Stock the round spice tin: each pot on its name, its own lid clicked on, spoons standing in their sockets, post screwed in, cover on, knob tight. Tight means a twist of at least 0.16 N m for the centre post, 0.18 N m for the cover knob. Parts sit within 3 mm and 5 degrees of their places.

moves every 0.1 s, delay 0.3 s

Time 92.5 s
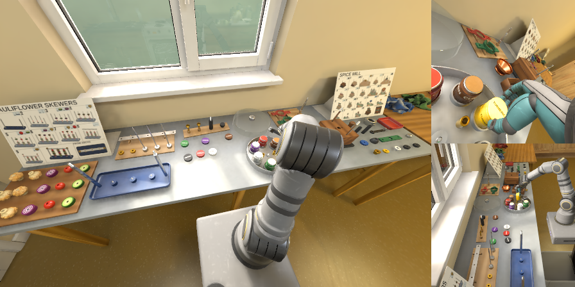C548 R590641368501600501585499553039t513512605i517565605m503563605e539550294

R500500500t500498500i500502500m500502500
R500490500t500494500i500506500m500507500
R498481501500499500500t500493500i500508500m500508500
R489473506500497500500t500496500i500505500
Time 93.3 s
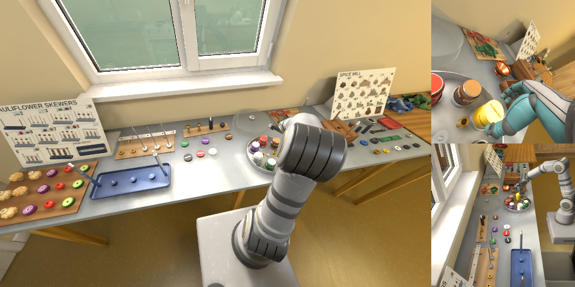C548 R586634370500600500584500555056t513505605i517574605m503573605e538549291

R437505530500482500500
R437509531500481500500
R437511531500480500500
R438513531500480500500
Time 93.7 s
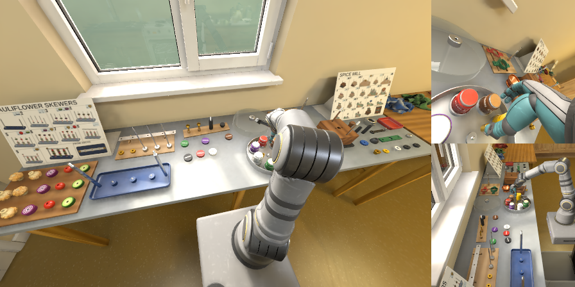C548 R568632379500600500573500568056t513505605i517574605m503573605e535549291

R437513531500479501500
R438514530501480501500
R438514530501481501500
R441515529501484500500
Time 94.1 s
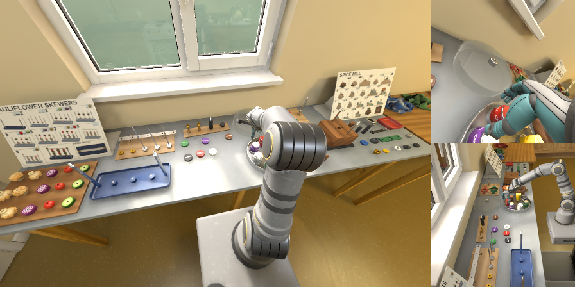C548 R547636390501600499555500584056t513505605i517574605m503573605e533551298

R445516527500486500500
R458516521500490500500
R472516513500493501500
R486513507
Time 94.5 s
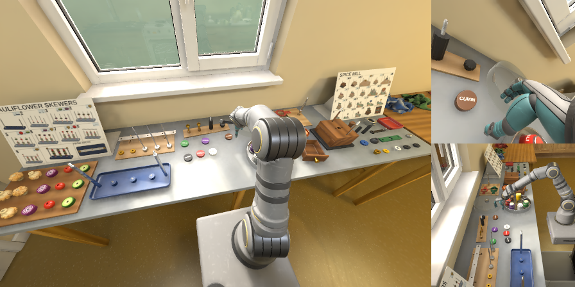C549 R526641398500600500537500593056t513505605i517574605m503573605e529556305

R495509503
R499506501
hold
hold
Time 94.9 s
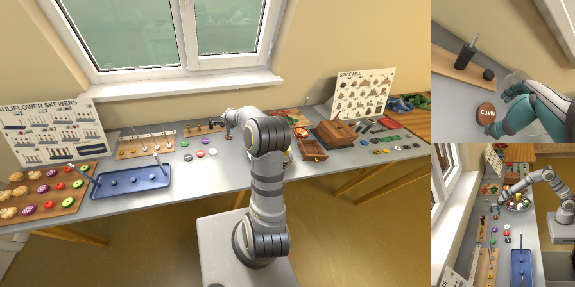C549 R518645402500600500531501595056t513505605i517574605m503573605e527559310

hold
hold
R500505501
R500511501
R500517501
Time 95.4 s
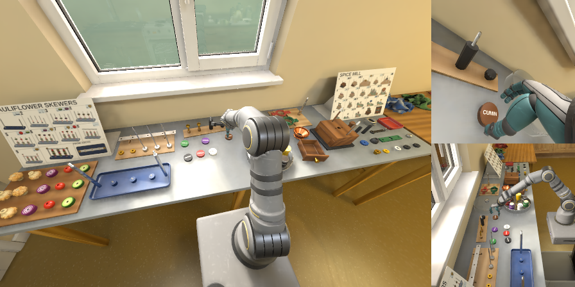C549 R518646402500600500531500595056t513505605i517574605m503573605e527559310

R501519500
R501516500
R500512500e500504505
R501507500
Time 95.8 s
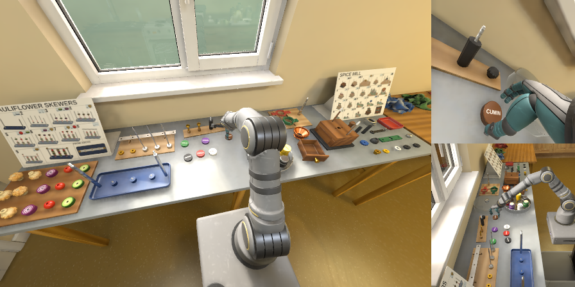C549 R518651402500600500531500595056t513505605i517574605m503573605e525561312

hold
hold
hold
Rt500502500i500498500m500497500
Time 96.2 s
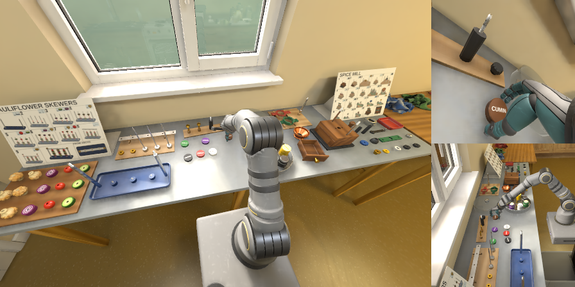C549 R518654402500600500531500595056t513505605i517574605m503573605e525562313

Rt500504500i500496500m500495500
Ri500496500
Rt500504500i500495500m500495500
Rt499504500i500495500m500495500
Rt499504500i500495500m500495500
Rt500504500i500495500m500495500
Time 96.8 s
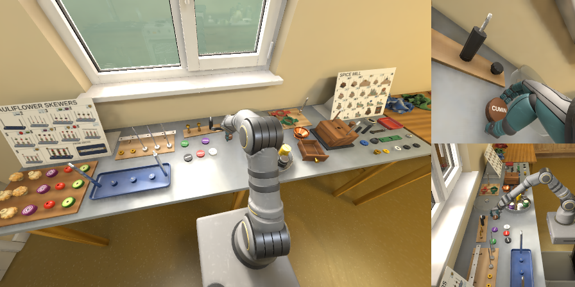C549 R518654402500600500531500595049t513508605i517570605m503569605e525562313

Rt500499500i500495500m500495500
Rt500505500i500497500m500499500
Rt501515498i500492499m500497499
Rt502526495i500488497m501495498
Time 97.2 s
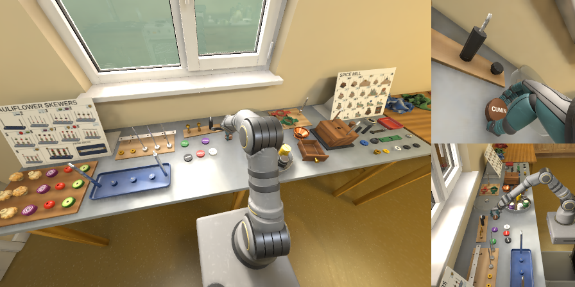C549 R518654402500600500531500595042t513510605i517565606m503563605e525562313

Rt502526494i500486497m501493498
Rt502527494i499483496m501490498
Rt502526494i499482496m500489497
hold
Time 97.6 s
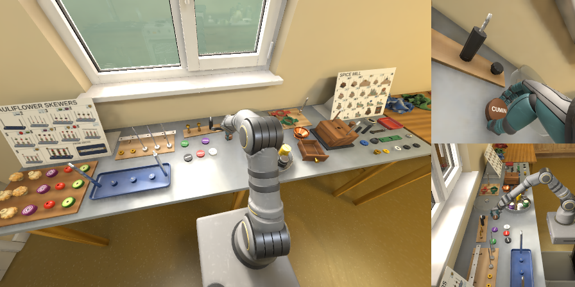C549 R518654402500600500531500595039t513513605i518564605m503563605e525562313

hold
R501491500
R505481499
R517470495500499500500
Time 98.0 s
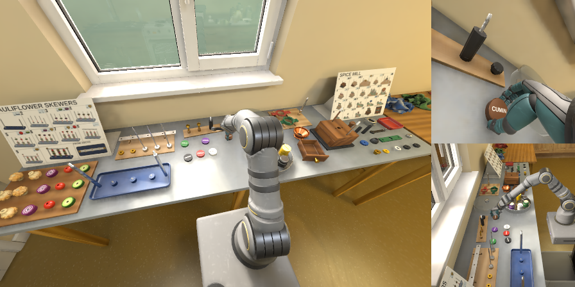C549 R518654402500600500531500595038t513512605i518564605m503563605e525562313

R532465491
R546466486500498500500
R556471483500498500500
R561477481500497500500
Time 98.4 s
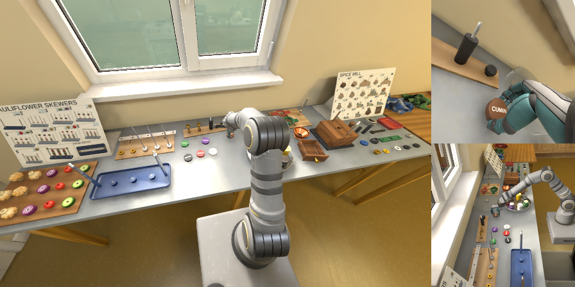C549 R523646400500600500531500595038t513512605i518564605m503563605e529558309

R563481481
R564484481500497500500
R565487480500497500500
R565488480500497500500
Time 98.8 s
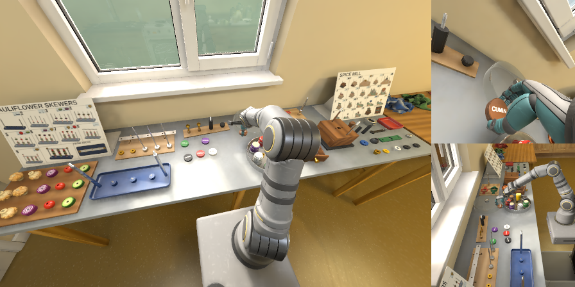C549 R542638395500600500528500596038t513512605i518564605m503563605e538553300

R565489480499497499500
R561491482
R555494484500498500500
R540501488
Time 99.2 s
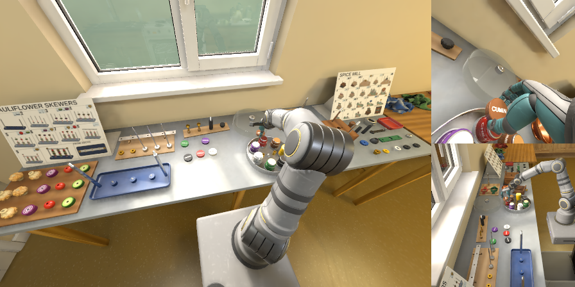C548 R565634389500600500525500597038t513512605i518564605m503562605e547552294

R526506492500499500500
R512509496
R505508499
R501506500
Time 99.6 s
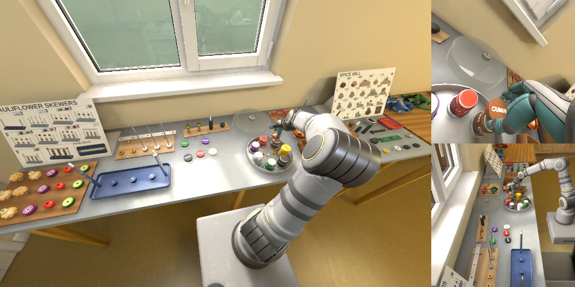C548 R580633384500600500523500597038t513512605i518564605m503562605e554553291

R500504500
hold
hold
hold
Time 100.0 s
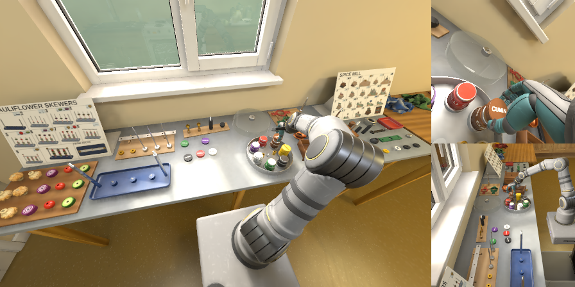C548 R581636384500600500523500597038t513512605i518564605m503562605e555554291

R500505501
R500509501
R500512501
R501511501
R501510501
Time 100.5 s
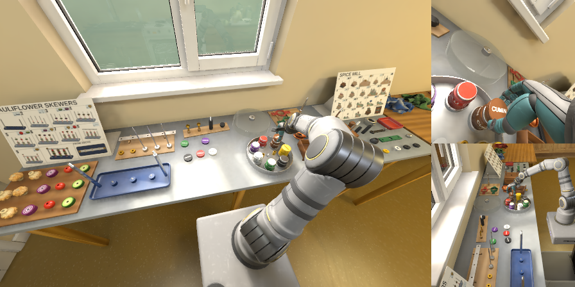C548 R581637384500600500523500597038t513512605i518564605m503562605e556554292

R500509501
hold
R499504500t501526493
hold
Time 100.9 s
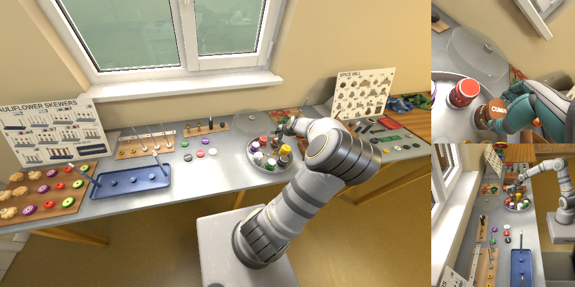C548 R582640384500600500523500597038t513512605i518564605m503562605e557555293

hold
R500500501
hold
hold
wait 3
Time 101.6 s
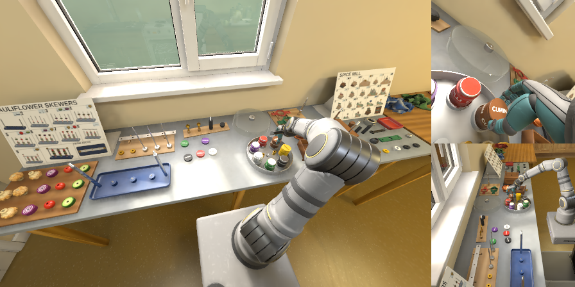C548 R581641384500600500523500597038t512512604i518563605m503562605e557555294

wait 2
Rt501525495i499484497m501491498
R500502500t500512499i499492499m501496499
R500503500t501500500i500501500m500500501
R500503500500501500500t500499500m500501500
Rt500499500i500502500m500502500
Rt500498500i500502500m500502500
R500499500t500497500i500503500m500503500
R500492500t500494500i500508500m500509500
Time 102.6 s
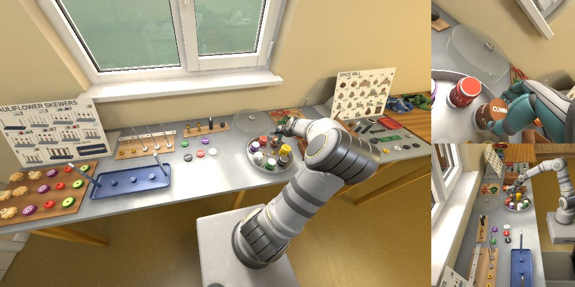C548 R581642384500600500524500597042t512510604i518565605m503564605e557555294

R498484500500499500500t500496500i500507500
R489479499m501506500
R477479498
R460485496500501500500
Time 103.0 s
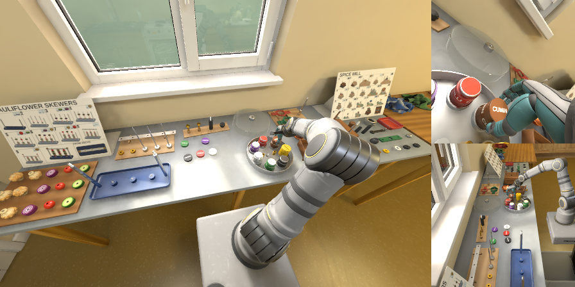C548 R581639384500600500523500597055t512505605i518573606m503572605e556555293

R446492494
R437498493500502500500
R434502492
R433505492500502500500
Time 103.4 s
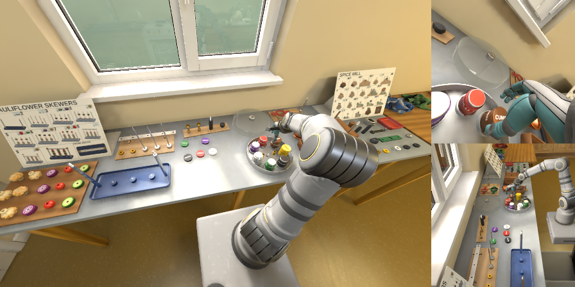C548 R570634383500600500524500597056t512505605i518573606m504573605e548551290

R433507492499502500500
R433508493500502501500
R433508493500503501500
R433509493
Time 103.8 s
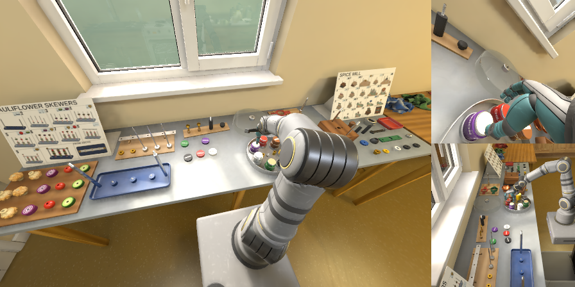C548 R547635380501600500526500597056t512505605i518573606m504573605e537548287

R433509493500503500500
R433510493
R434510493500502500500
R437511493500502501500
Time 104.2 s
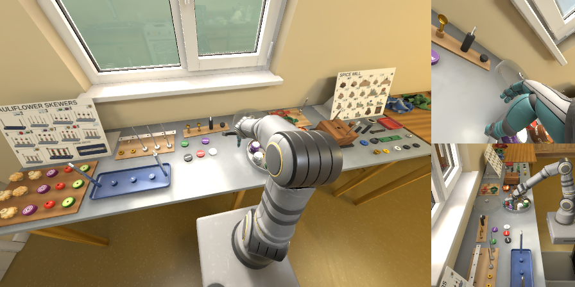C548 R525638377500600500528500596056t512505605i518573606m504573605e531548288

R442511493e490507519
R455512495
R471513497500501500500
R485512498
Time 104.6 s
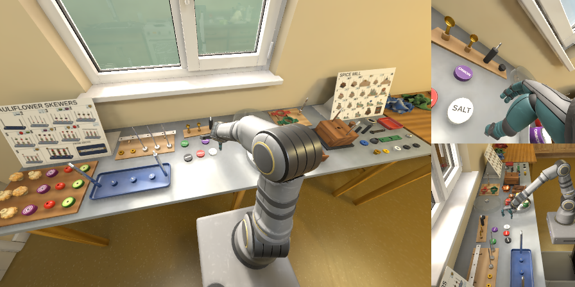C548 R501642375500600500531500595056t512505605i518573606m504573605e527549293

R494510499
R498506500
hold
R501501501
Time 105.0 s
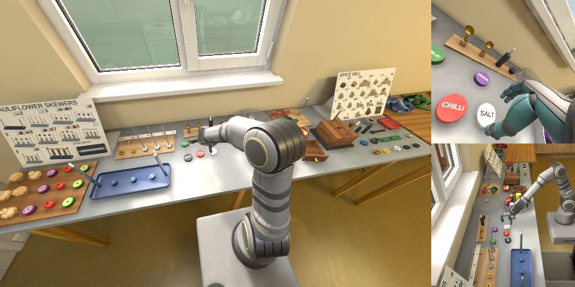C549 R494646373500600500531500595056t512505605i518573606m504573605e525551296

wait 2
R501500500
R501501500
R501505500
R501511500
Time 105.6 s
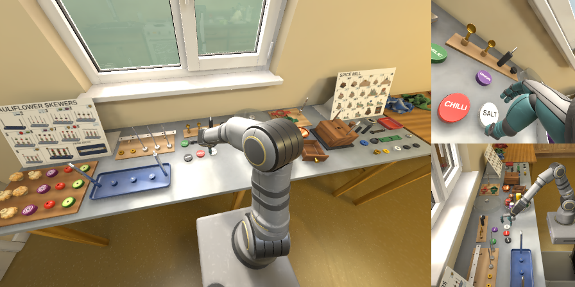C548 R495647374500600500531500595056t512505605i518573606m504573605e525552298

R501516501
R501519501
R500516500
R500512500
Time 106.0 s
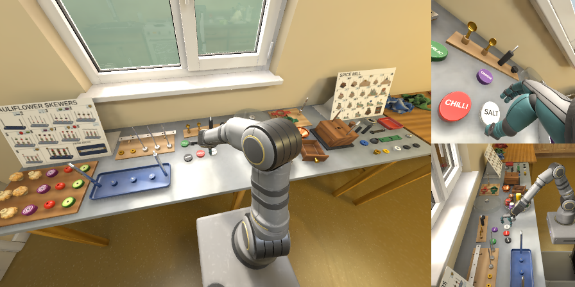C548 R495650374500600500531500595056t512505605i518573606m504573605e525553300

R501507500
hold
hold
hold
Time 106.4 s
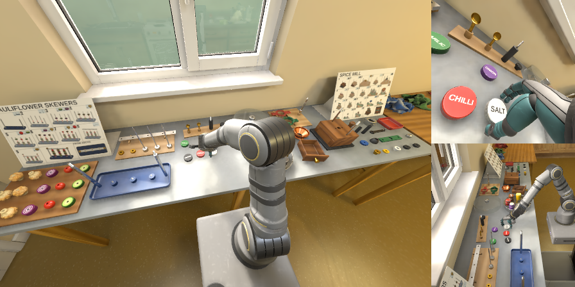C549 R494654373500600500531500595056t512505605i518573606m504573605e523554301

Rt500503500i500498500m500497500
Rt500506500i500496500m500495500
hold
Rt500505500i500496500m500495500
Rt500504500i500495500m500495500
Rt500504500m500495500
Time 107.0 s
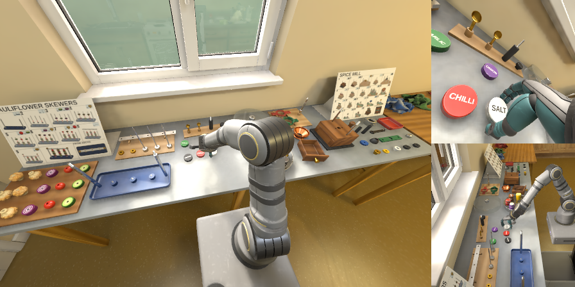C549 R495654373500600500531500595050t512508605i518571606m504570606e523554301

Rt500504500i500495500m500495500
Rt500501500i500499500m500499500
Rt501510499i499494499m500497499
Rt502520496i499488498m500494498
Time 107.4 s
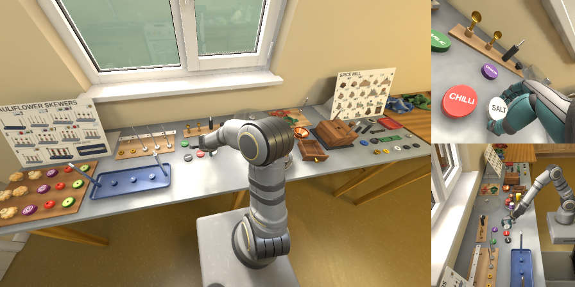C549 R495654373500600500531500595042t512511605i518566606m504564606e523554301

Rt502526494i499484497m500492497
hold
Rt501525494i500483497m500490498
hold
Ri499483496m501490498
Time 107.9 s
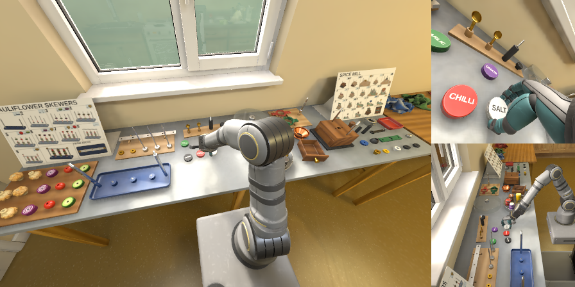C549 R495654373500600500531500595039t513514604i518566605m503564605e523554301

hold
hold
R502494500500501500500
R506487499500503500500
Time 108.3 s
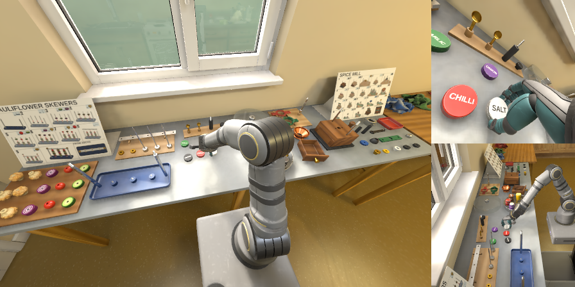C549 R495654373500600500531500595038t512513604i518565605m503564605e523554301

R519480495500508500500
R535477491500515500500
R552475487500525500500
R563473484500534500500
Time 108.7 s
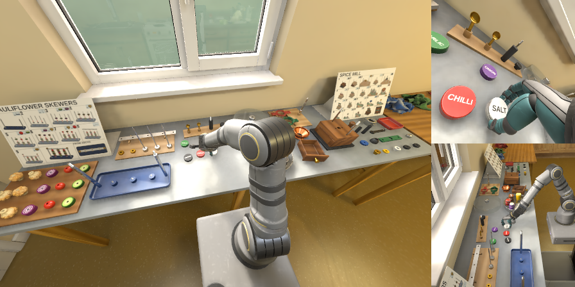C549 R496652373500600500533500594038t512513605i518565605m503564605e524552299

R568474483500539500500
R570475482500541500500
R571476481499542500500
R572477481499541500500
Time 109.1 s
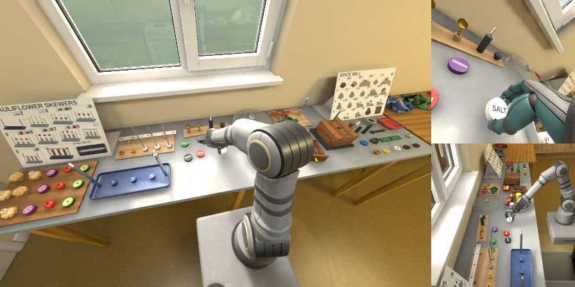C548 R513644369500600501560500580038t512513605i518565605m503564605e528549290

R568479482499536500500
R561484484499530499500
R546493488500521499500
R529502493500513499500
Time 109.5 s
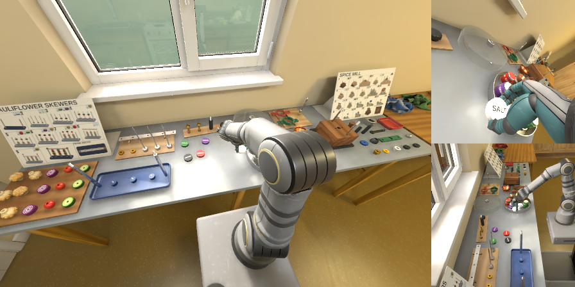C548 R537636363499600500590500544038t512513605i518565605m503564605e530547284

R515507497
R506507499
R502505500
R501504500
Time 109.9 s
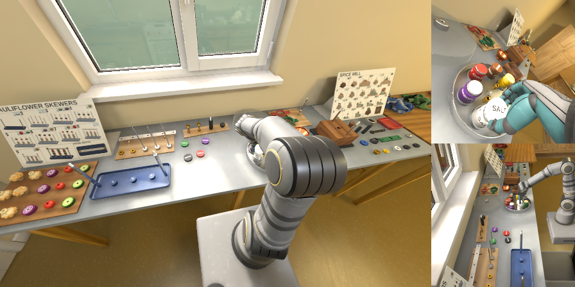C548 R552634359500600500598500522038t512513605i518565605m503564605e531547284

hold
hold
hold
hold
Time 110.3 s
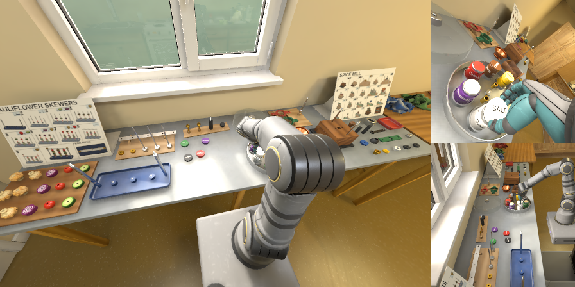C548 R553636359500600500598500521038t512513605i518565605m503564605e531547285

R500504501
R500509501
R500512501
R500512500
R500511500
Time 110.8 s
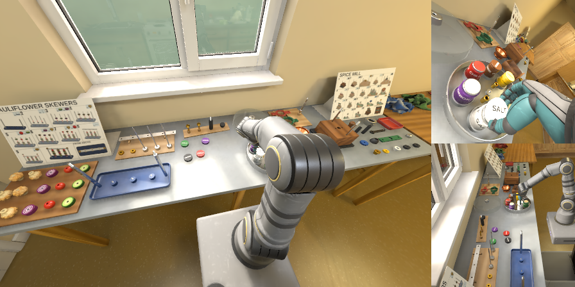C548 R553637359500600500598500521038t512513605i518565605m503564605e532547285

R500509500
R500506501
hold
hold
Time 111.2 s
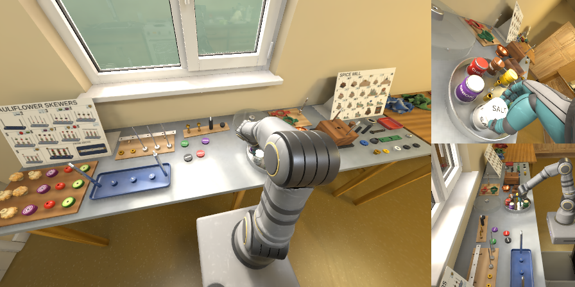C548 R553641359500600500598500521038t512513605i518565605m503564605e532548288

hold
R500500501
hold
hold
hold
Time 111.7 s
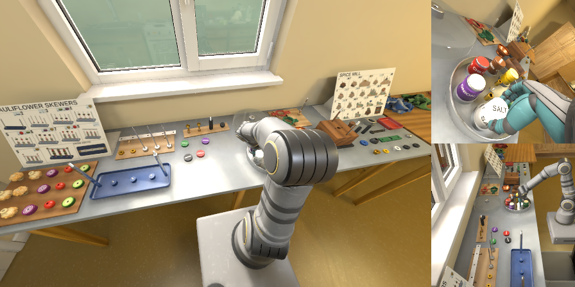C548 R553641359500600500598500521038t512513604i518564605m503563605e532548288

R500500501t503526493
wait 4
R500502500t501513498i499492499m500495499
R500503500500501500500t499500500i500499500m500499500
Rt500499500i500501500m500501500
R500503500t500499500i500502500m500502500
Rt500499500i500502500m500502500
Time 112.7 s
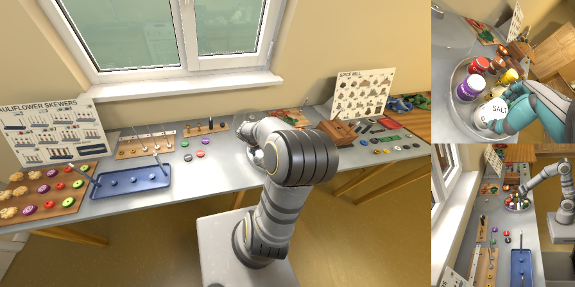C548 R553641359500600500598500520040t512512604i518565605m503564605e532548288

R500499501t500498500i500502500m500503500
R500491501t501493500i500508500m500508500
R499481502500499500500t501494500i500507500
R490474506500495500500t501496500i500504500
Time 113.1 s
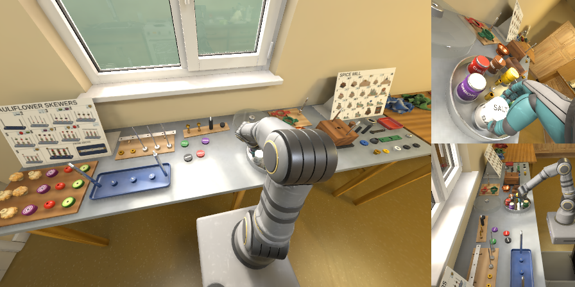C548 R552642359500600500598500520044t512510604i518567605m503566606e532548288

R478472512500491500500
R458480522500483500500
R442489530500477500500
R431501536499470500500
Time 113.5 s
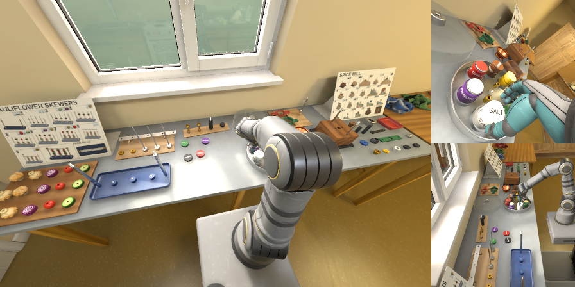C548 R549634361500600500597500524056t513505604i518573605m503573606e531547285

R427508538500466500500
R425513539500463501500
R425515538500463501500
R425516538500463501500
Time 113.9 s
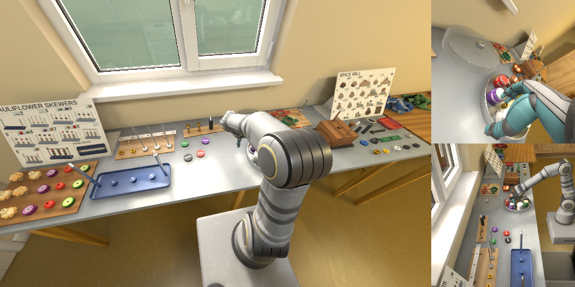C548 R528633372501600500585499553056t513505604i518573605m503573606e529549290

R426517538500465501500
R431518536501469501500
R439518532501474501500
R455518524501482501500
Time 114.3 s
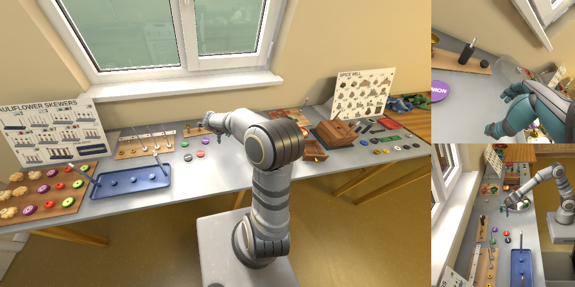C548 R503638385501600499555500584056t513505604i518573605m503573606e525554302

R471517515501489501500
R486514508
R495510504
R499506502
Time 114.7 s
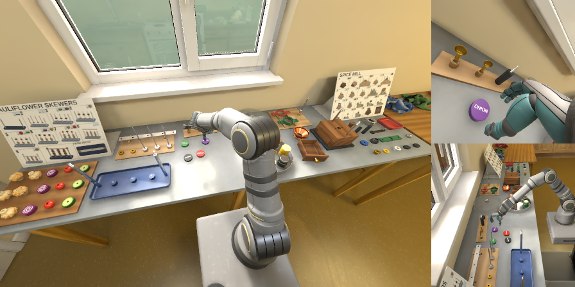C549 R485644392500600499533500594056t513505604i518573605m503573606e520560310

hold
R501501500500500500500
hold
R501500500
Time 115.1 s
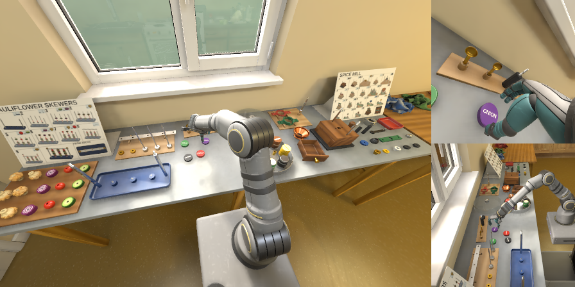C549 R483646393500600500531500595056t513505604i518573605m503573606e519562312

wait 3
R501505500
R501511501e501505505
R501517501e500507507
R501519501
R501516500
